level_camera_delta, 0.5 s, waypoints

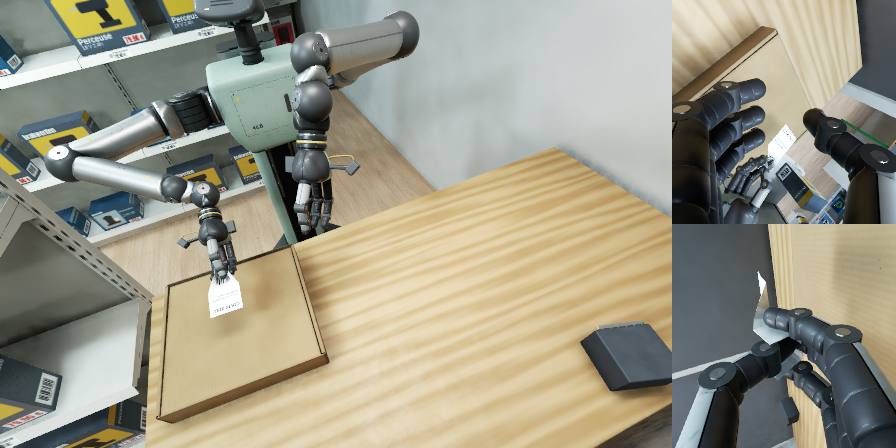R -363 613 407, 29 38 -88, -11 93 36, 0, tips 0 0 142, 23 -6 144, 0 11 150, -23 -5 144. L -109 454 413, -14 82 -55, -21 -57 -79, 30, tips 0 25 145, 23 -23 146, 0 -23 146, -23 -23 146. Base. Camera 805, -9 74 66, 99 12 0

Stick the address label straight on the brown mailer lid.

R501500500500500500500t500508496i500499500m500482493r500501500 L501500500500500500499t500500500i500500500m500500500r500500500 B496484500
